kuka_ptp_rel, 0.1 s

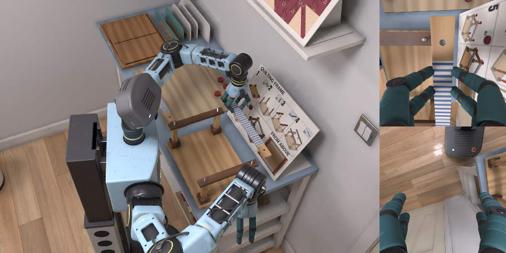R joints -12 125 35 122 129 -87 -45, 360 -250 1137, 0 0 -100, 0 100 0, 112, tips 19 -66 131, 19 66 131, -19 66 131, -19 -66 131. L joints 88 64 -73 107 94 -105 -120, 450 294 1057, 0 1 -100, 96 29 0, 23, tips 19 19 129, 19 -20 131, -19 -19 131, -19 20 130. Torso joints 707. Base. Camera 123 -807 2259, 8 64 -76, 99 -11 1

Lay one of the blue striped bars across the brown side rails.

L: PTP_REL {A1 -0.75, A2 1.05, A3 -0.13, A4 1.80, A5 -0.09, A6 0.83, A7 0.67}
L: GRIP(7.8)
